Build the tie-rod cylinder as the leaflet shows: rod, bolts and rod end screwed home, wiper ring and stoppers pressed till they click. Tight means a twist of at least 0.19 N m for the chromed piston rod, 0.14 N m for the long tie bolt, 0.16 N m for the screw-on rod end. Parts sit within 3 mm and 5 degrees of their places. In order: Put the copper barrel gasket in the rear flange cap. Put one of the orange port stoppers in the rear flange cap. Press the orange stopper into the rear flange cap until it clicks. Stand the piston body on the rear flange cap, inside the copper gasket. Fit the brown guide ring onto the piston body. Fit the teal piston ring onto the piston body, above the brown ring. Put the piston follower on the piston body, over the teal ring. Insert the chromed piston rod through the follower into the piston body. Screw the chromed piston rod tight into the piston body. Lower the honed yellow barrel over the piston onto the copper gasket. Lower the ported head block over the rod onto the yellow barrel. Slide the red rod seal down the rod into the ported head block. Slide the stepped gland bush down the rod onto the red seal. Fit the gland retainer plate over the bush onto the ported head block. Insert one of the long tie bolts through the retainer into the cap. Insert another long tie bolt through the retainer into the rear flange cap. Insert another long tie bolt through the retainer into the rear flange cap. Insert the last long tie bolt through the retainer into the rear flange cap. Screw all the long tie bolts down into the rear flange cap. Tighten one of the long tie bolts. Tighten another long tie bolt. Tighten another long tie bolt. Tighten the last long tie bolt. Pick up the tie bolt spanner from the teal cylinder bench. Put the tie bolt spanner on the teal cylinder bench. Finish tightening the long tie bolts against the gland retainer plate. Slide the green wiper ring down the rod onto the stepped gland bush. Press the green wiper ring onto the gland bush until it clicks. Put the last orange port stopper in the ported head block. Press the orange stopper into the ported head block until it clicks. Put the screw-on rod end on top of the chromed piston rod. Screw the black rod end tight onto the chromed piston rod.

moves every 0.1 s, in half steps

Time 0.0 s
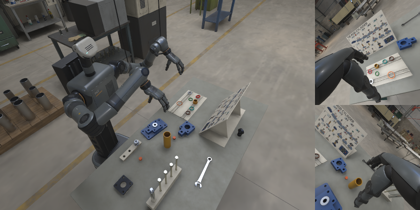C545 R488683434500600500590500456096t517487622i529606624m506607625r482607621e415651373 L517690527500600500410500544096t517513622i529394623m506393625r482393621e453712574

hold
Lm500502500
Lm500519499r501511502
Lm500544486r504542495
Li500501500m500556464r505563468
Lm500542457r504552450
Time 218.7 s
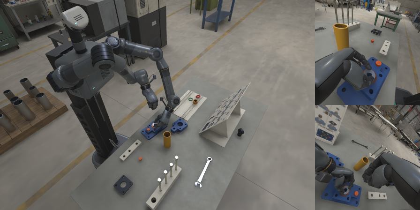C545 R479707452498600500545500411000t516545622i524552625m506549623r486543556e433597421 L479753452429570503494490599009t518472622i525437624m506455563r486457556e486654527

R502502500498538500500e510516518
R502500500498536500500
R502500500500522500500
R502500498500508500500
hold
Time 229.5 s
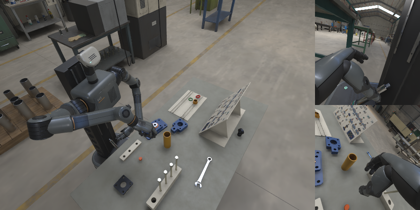C545 R470711400500600500599500490046t517515624i526578624m506578625r487540566e365645365 L390832488417556493512529595096t516512622i529394623m506393624r487459567e431747567

R498538500e500540500 L500538500e500540500
R500538500e500538500 L500540500e500540500
R500540500e502540502 L500540500e500540500
R500540500e502540500 L500538500e502540500
R500540500e502540500 L500538500e500540500
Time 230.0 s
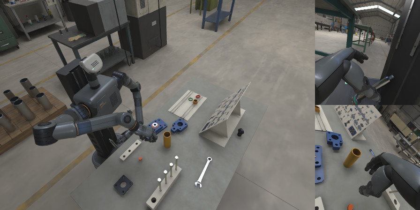C545 R470723400500600500599500490046t517515624i526578624m506578625r487540566e365656365 L390844488417556493512530595096t516512622i529394623m506393624r487459567e431758567

R500538500e500538500 L500538500e500540500
R500534500e500538502 L498536500e502538502
R500526500e498536502 L500528500e503534507
R500518500e498528502 L500518500e503524506
R500510500e500514500 L500510502e500512502
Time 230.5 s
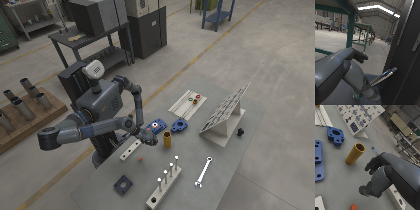C545 R470731400500600500599500490046t517515624i526578624m506578625r487540566e364665365 L390853488417556493512529595096t516512622i529394623m506393624r487459567e432767569

hold
hold
hold
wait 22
Lt500493501i500501500m500502500
Lt500487501i499507501m500508500
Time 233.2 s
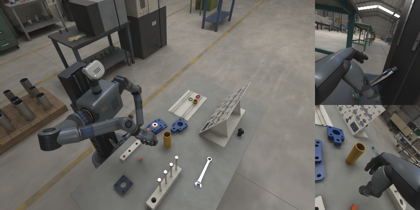C545 R470732400500600500599499490046t517515624i526578624m506578625r487540566e364666365 L390853488417556493512530595096t517511622i529394624m506393624r487459567e432767569

Lt500483501i499511501m500513500
Lt500486501i499514501m500513501
Lt500486500i499513500m500513500
Lt500487500i499512500m500512500
Lt500490500i499511500m500512500
